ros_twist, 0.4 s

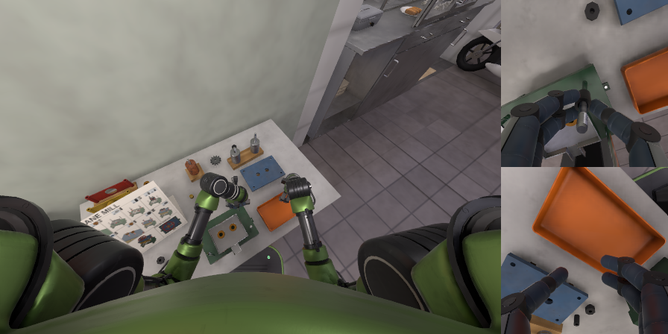R 408 -169 140, 2 11 -99, -95 32 1, 39, tips 0 -29 145, 12 28 146, -12 28 147. L 338 57 181, 0 2 -100, 1 -100 -2, 9, tips 0 14 145, 12 -14 146, -12 -11 146. Base. Head 0 60. Camera 98 0 935, 50 0 -87, 0 -100 0

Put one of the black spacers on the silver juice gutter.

right_twist: {linear: {x: 0.000, y: 0.000, z: 0.000}, angular: {x: 0.00, y: 0.00, z: 0.00}}
right_gripper: {position: 0.039}
right_thumb: {thumb_x: 0.000, thumb_y: 0.000, thumb_z: 0.000}
right_index: {index_x: 0.000, index_y: 0.000, index_z: 0.000}
right_middle: {middle_x: 0.000, middle_y: 0.000, middle_z: 0.000}
left_twist: {linear: {x: -0.001, y: -0.001, z: -0.092}, angular: {x: 0.00, y: 0.01, z: 0.01}}
left_gripper: {position: 0.000}
left_thumb: {thumb_x: 0.000, thumb_y: -0.005, thumb_z: -0.002}
left_index: {index_x: 0.000, index_y: 0.004, index_z: -0.001}
left_middle: {middle_x: 0.000, middle_y: 0.002, middle_z: 0.000}
cmd_vel: {linear: {x: 0.000, y: 0.000}, angular: {z: 0.000}}
head: {pan: 0.00, tilt: 0.00}
